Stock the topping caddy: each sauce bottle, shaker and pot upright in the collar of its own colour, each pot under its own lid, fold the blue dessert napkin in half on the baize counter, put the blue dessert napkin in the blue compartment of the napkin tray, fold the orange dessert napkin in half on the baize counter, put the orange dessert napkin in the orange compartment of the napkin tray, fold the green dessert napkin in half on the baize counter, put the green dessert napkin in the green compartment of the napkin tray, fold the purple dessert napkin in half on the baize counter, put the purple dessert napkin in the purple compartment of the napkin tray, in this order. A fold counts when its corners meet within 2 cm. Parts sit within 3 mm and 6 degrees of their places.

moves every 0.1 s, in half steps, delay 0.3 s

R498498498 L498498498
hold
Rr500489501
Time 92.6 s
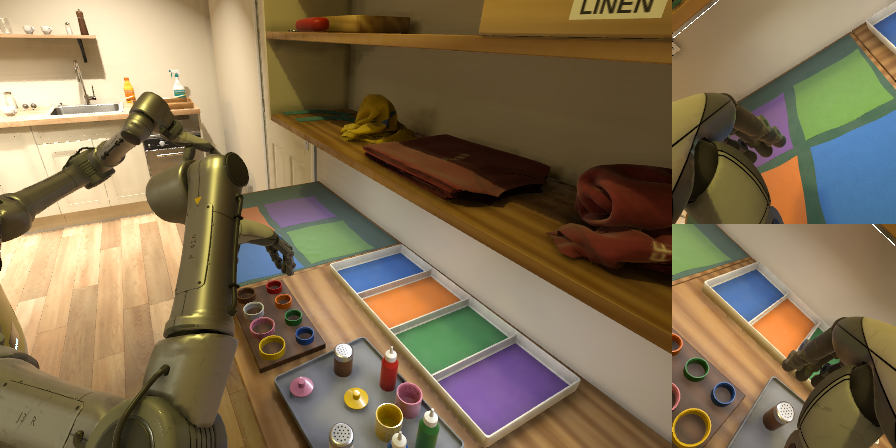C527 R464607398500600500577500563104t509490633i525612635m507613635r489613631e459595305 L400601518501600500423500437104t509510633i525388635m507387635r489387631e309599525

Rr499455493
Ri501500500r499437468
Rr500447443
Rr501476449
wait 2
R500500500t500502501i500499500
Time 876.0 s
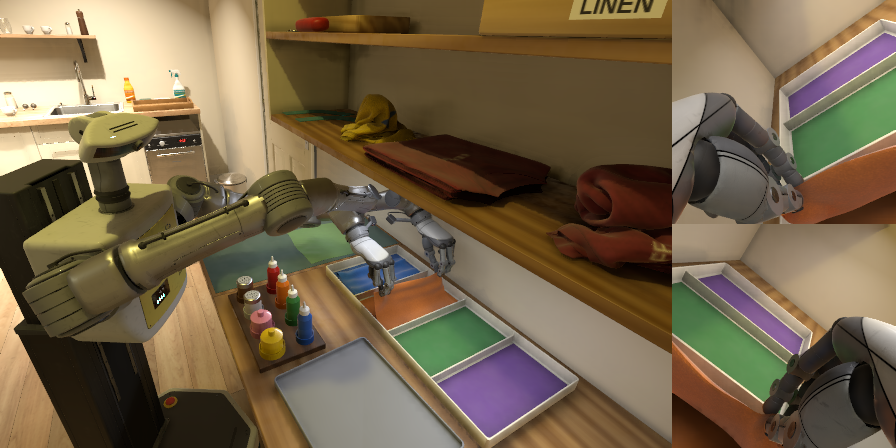C527 R534654451515596478555474421000t518544633i526558635m506557634r489547560e474575413 L577654476515596479441526577000t518454635i525439635m507443635r489453560e476635530

R498500500t501513495 L496500500t502482493
R496504500502500502500t501513495 L496504504502500502500t502482493
R494510504506500504500t501513495 L494508506506500504500t502482493
R492514506508500503500t501513495 L493510508508500505500t502482493
R491516511510500505500t501513495 L491514513510500505500t502482493
R489518513510500507500t501513495 L489518515510500507500t502482493
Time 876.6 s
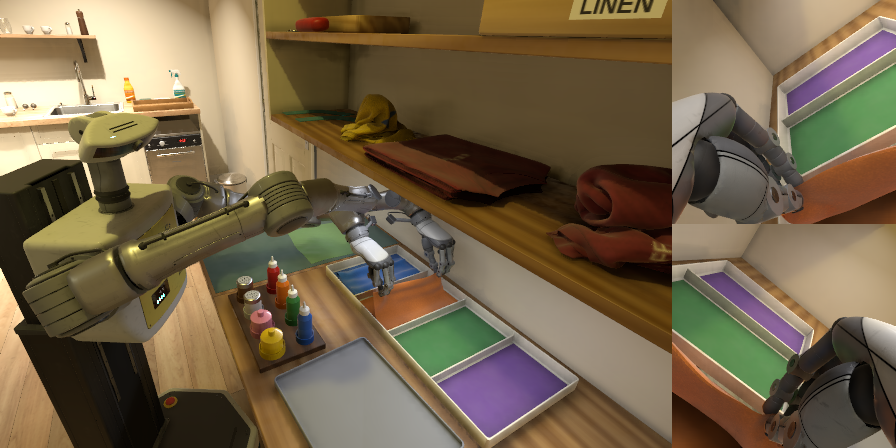C527 R534655451514597479555475420000t518544633i526558635m506557634r489547560e474576413 L577655476514597480441525577000t518454635i525439635m507443635r489453560e476634530

R491520513510500507500t501513495 L489522515510500507500t502482493
R491522513510500507500t501513495 L491522513510500507500t502482493
R491520513510500505500t501513495 L491520513508500507500t502482493
R491518511508500503500t501513495 L493516508506500506500t502482493
R492514506506500504500t501513495 L492514506506500504500t502482493
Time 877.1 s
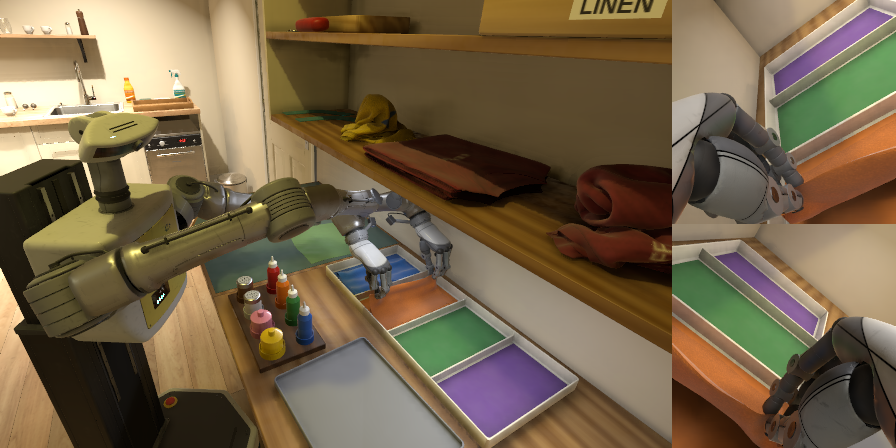C527 R532660455508599488556485418000t518544633i526558635m506557634r489547560e476579412 L575660481508599488440514579000t518453635i525439635m507443635r489453560e476634531

R494508504t501513495 L494510504t502482493
R496504502504500502500t501513495 L494504502502500502500t502482493
Rt501513495 L496500500t502482493
Rt501513495 Lt502482493
Rt501513495 Lt502482493
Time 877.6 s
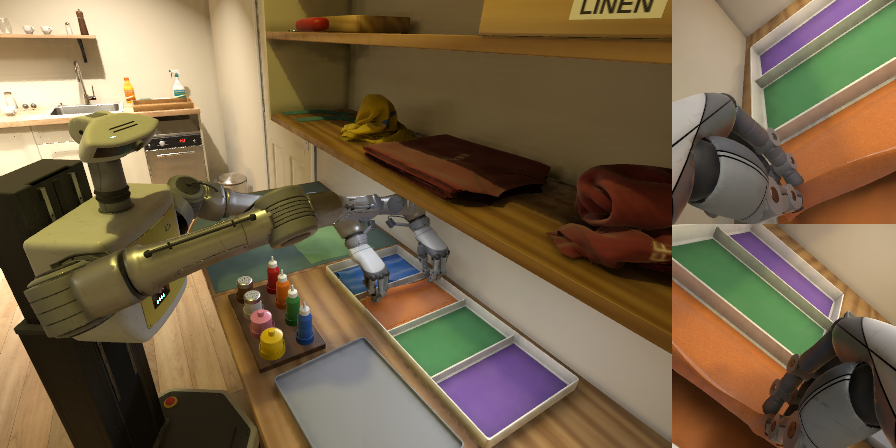C527 R530664458505600493556492418000t518544633i526558635m506557634r489547560e477582412 L573665483505600493439508579000t518453635i525439635m507443635r489453560e476634531

Rt501513495 Lt502482493
R498500498t501513495 Lt502482493
R496502500498500498500t501513495 L496500500500500498500t502482493
R496506502t501513495 L494504502t502482493
R494508504496498498500t501513495 L492506505498500498500t502482493
R494510504496498498500t501513495 L492508505496500496500t502482493
